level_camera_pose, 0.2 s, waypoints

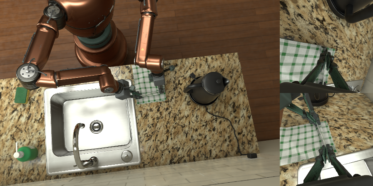R -3 1286 245, 58 81 -7, 12 -17 -98, 2. L 128 1286 279, 18 93 -32, 11 -34 -93, 2. Camera 2238, 0 98 20, 100 0 0
R499822311558581493512483402002 L532821320518593468511466407002

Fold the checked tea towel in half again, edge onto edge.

R499821311558581492511483402000 L533821320519593468511466407000
